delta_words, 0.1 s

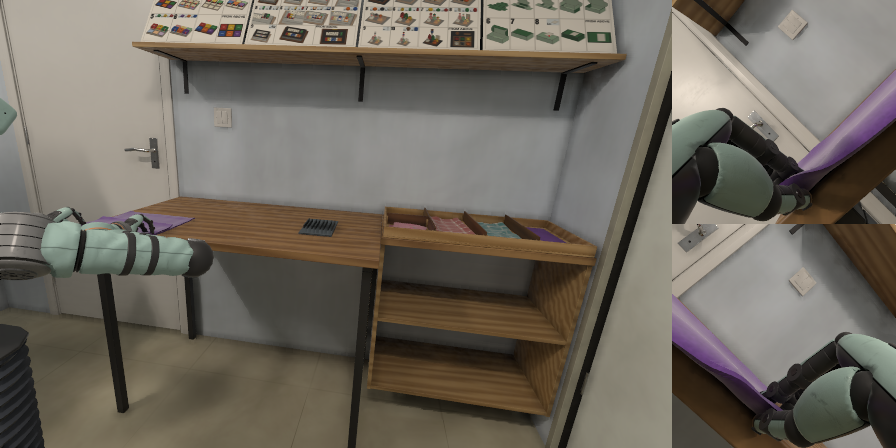R -585 344 1010, 11 66 74, 10 -75 66, 3, tips 15 28 106, 22 43 106, 3 44 106. L -820 344 1047, 12 66 74, -10 75 -66, 3, tips 13 -30 106, 19 -45 106, 3 -46 107. Base. Camera 1158, 2 27 96, 100 -6 0

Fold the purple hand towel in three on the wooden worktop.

R left 1 down 3 away 1 tipaway 0 close 3t499519494i495488496m501494497 L down 1 away 1 tipaway 0 close 3t502482493i498513495m501508496 B500500500
